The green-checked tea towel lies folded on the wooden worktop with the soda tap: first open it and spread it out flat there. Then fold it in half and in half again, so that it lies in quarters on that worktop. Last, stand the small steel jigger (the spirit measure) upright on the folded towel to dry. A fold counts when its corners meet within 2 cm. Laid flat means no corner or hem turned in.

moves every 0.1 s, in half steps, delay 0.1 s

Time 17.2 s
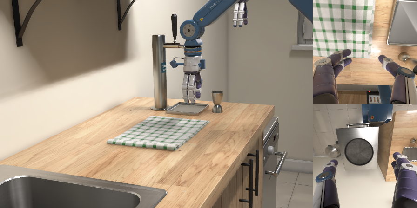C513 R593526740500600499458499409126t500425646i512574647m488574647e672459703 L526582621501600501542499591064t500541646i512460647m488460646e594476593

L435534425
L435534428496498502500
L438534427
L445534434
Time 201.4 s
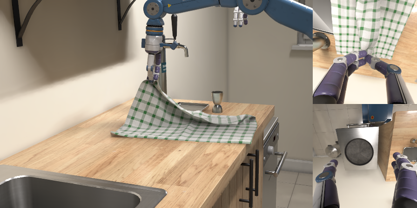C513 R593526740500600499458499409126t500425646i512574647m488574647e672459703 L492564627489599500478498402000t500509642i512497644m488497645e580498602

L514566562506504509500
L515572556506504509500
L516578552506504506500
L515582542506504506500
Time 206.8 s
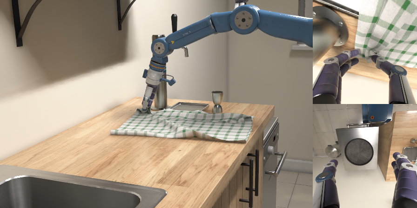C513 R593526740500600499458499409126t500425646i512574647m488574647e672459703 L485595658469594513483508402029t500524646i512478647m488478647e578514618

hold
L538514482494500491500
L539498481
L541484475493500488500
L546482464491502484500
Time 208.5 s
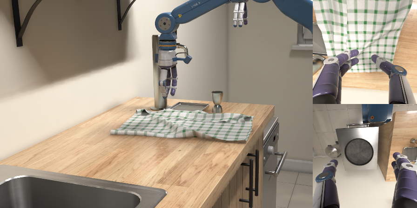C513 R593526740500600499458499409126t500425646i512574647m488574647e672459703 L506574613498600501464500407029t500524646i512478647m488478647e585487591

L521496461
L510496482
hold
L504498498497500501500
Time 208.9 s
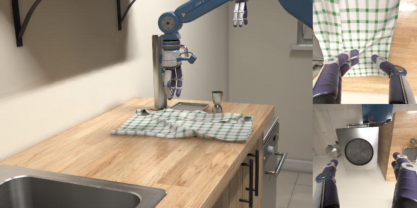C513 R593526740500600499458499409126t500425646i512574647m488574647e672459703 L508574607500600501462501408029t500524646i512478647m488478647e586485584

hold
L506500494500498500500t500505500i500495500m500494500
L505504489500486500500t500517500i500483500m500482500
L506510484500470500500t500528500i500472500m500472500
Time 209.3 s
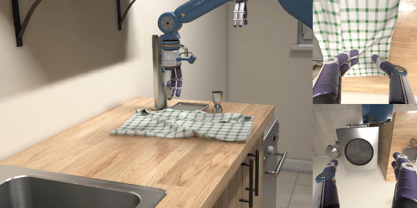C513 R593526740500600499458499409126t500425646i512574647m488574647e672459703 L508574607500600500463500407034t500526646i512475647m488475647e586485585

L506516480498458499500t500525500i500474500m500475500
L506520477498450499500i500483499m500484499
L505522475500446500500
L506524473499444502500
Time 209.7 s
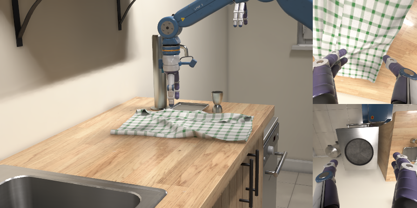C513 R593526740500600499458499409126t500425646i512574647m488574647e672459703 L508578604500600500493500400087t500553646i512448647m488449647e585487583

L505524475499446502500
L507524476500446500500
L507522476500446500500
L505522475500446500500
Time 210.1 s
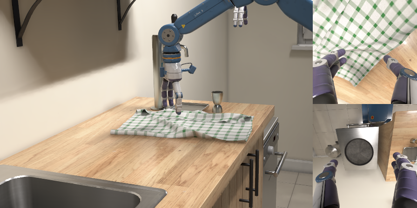C513 R593526740500600499458499409126t500425646i512574647m488574647e672459703 L509584600500600500532500405089t500554646i512447646m488447647e584489580

L505522475499446502500
L505522475499446502500
L507522476498446499500
L508522474498444499500
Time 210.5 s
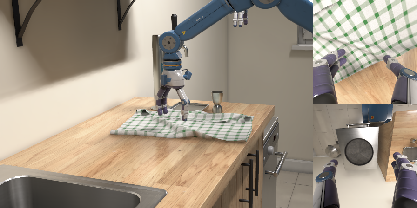C513 R593526740500600499458499409126t500425646i512574647m488574647e672459703 L508589595500600500566500424090t500554646i512447646m488447647e583491577

L507522476500446500500
L507522476499448502500
L506522477499456502500
L506520480500468500500
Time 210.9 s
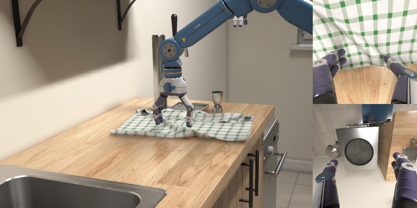C513 R593526740500600499458499409126t500425646i512574647m488574647e672459703 L508594591500600500589500454090t500554646i512447646m488447647e582494574

L506520484500482500500
L505518489
L506516492497498501500
L504512493
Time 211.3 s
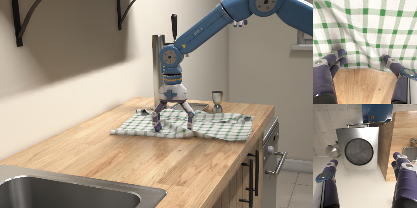C513 R593526740500600499458499409126t500425646i512574647m488574647e672459703 L508599590500600500593500464090t500554646i512447646m488447647e580496573

hold
hold
Lm500499500
hold
L506500492
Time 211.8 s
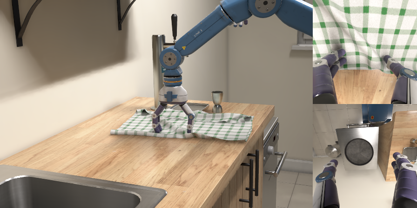C513 R593526740500600499458499409126t500425646i512574647m488574647e672459703 L508600590500600500593500464089t500554646i512447646m488448647e580497574

L504500483
L499500473m500499500
L494500462i500500501m500499500
L490500457
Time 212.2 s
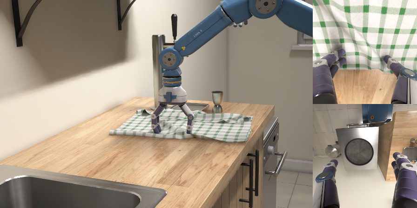C513 R593526740500600499458499409126t500425646i512574647m488574647e672459703 L507600587499600500593500464090t500554646i512447646m488447646e580498573

L491500456
L492500454
L492500454498498499500t500501499
L491500453
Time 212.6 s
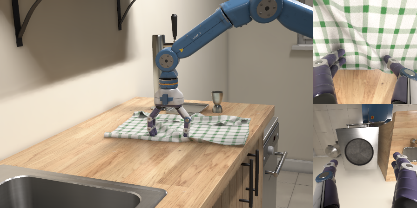C513 R593526740500600499458499409126t500425646i512574647m488574647e672459703 L504600579499600500593501464091t500554646i512446647m488446646e579501569

L492500454
L494500455i500502500m500501500
L496498459t500499501
L499496466
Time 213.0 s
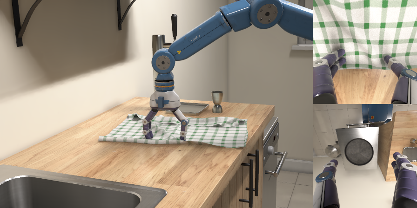C513 R593526740500600499458499409126t500425646i512574647m488574647e672459703 L501600572499600500593501465092t500555645i512446647m488446646e578505567

L502486475
L506474487
L515460503
L524454518i500499500
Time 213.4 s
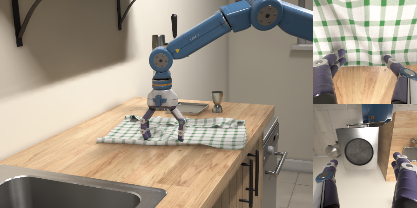C513 R593526740500600499458499409126t500425646i512574647m488574647e672459703 L499597569500600500594500465090t500554646i512448647m488447646e578505565

L533456537
L539464550
L541470557
L542474560
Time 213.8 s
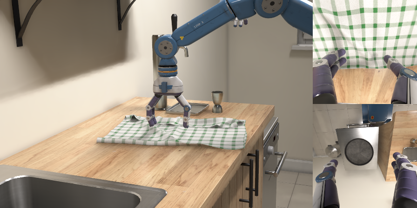C513 R593526740500600499458499409126t500425646i512574647m488574647e672459703 L505589578499600499594500465090t500554646i512447647m488447646e582497566

L537478552
L531482540
L521488519
hold
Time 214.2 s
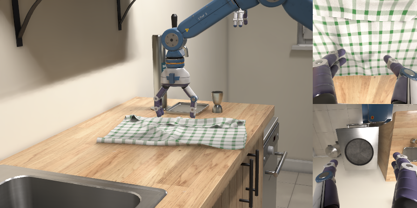C513 R593526740500600499458499409126t500425646i512574647m488574647e672459703 L511586589500600499594500465090t500554646i512447647m488447646e585490570

hold
hold
hold
hold
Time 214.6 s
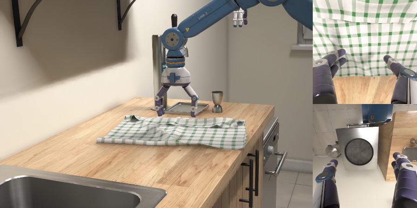C513 R593526740500600499458499409126t500425646i512574647m488574647e672459703 L511586590500600500594500465090t500554646i512447647m488447646e586489570

L509502511
L511506529
L515512546500498500500
L517514553
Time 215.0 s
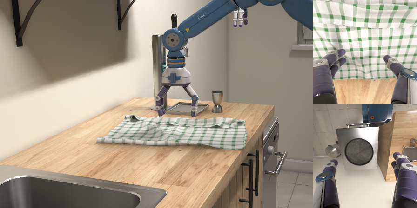C513 R593526740500600499458499409126t500425646i512574647m488574647e672459703 L512587594500600500594500465090t500554646i512447647m488447646e585489573

L518516556
L518514556502498501500
L516512547
L514510536
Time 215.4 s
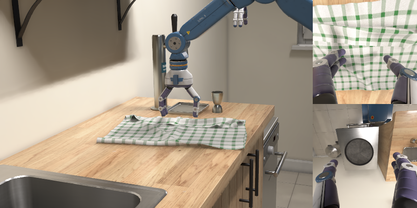C513 R593526740500600499458499409126t500425646i512574647m488574647e672459703 L515590607500600500594500466090t500554646i512447647m488447646e584488582

L508504520
hold
hold
hold
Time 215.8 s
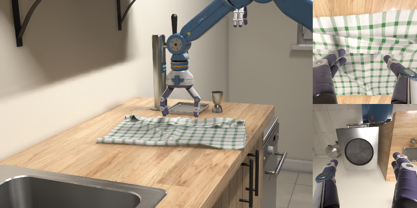C513 R593526740500600499458499409126t500425646i512574647m488574647e672459703 L515592611500600500594500466090t500554646i512447647m488447646e584488587

hold
L504502493496496502500
L506508492491492503500
L504514491487488505500
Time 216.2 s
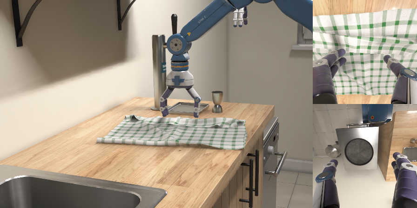C513 R593526740500600499458499409126t500425646i512574647m488574647e672459703 L515592611499600499595501467090t500554646i512447647m488447646e584488587

L504518491484486506500
L506518492486488507500
L505518496489492505500
L506516499
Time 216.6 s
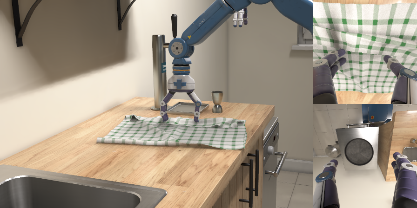C513 R593526740500600499458499409126t500425646i512574647m488574647e672459703 L515596610496599489597502475090t500554646i512447647m488447646e584489591

L506514502497498501500
L507510507
L507504512
L509500516
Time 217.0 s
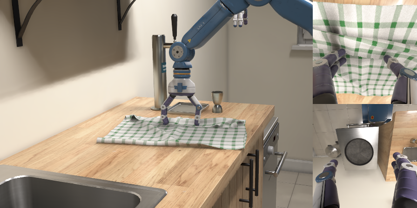C513 R593526740500600499458499409126t500425646i512574647m488574647e672459703 L516600612496599487597501476090t500554646i512447647m488447646e583490595

L510498517
L510498517
L510498517
L510496517
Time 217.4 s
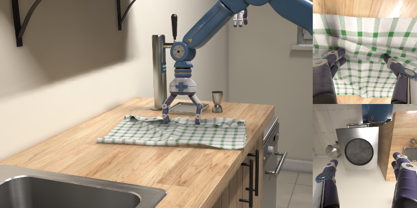C513 R593526740500600499458499409126t500425646i512574647m488574647e672459703 L517600616495599487597501477090t500554646i512447647m488447646e583490598

L510494517i500501499
L507494514
L507496512
Li500499500
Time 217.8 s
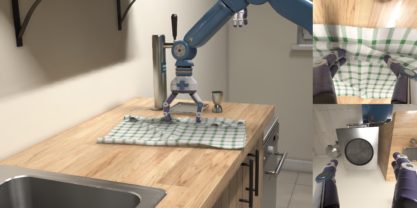C513 R593526740500600499458499409126t500425646i512574647m488574647e672459703 L518599620495599487597501476090t500554646i512448646m488447646e584490601

hold
hold
hold
L506496502
L508496510
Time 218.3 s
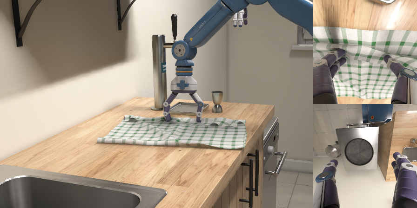C513 R593526740500600499458499409126t500425646i512574647m488574647e672459703 L518599620495599487597501476090t500554646i512447646m488447646e585490602

L509496516
L509496518
L509494518
L509494518
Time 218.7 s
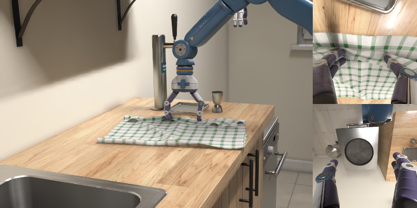C513 R593526740500600499458499409126t500425646i512574647m488574647e672459703 L519599624495599487597501476090t500554646i512447646m488447646e585489605

L509496518
L511496519
L510492517
L510486514
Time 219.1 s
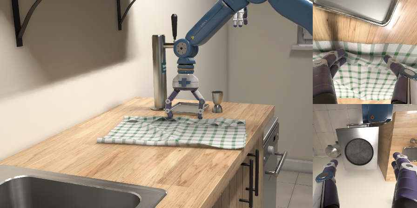C513 R593526740500600499458499409126t500425646i512574647m488574647e672459703 L521598628495599486597501477090t500554646i512447646m488447646e587489609

L507474504
L502464494
L498462474
L494468459
